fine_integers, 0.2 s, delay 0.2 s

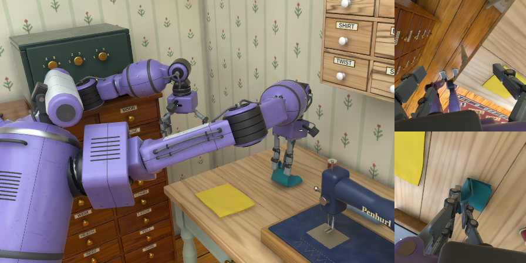R 487 -618 71, -19 15 -97, 77 -59 -24, 9. L 547 -270 137, 0 0 -100, 0 -100 0, 128. Camera -704 -678 714, 88 26 -39, 25 -97 -7
48652,-61760,7056,-26121,-12960,1515,906,54654,-26993,13651,31394,11,57,12799

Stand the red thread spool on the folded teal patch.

50201,-63210,6752,-26134,-12314,1683,953,54653,-26961,13674,31394,16,52,12800
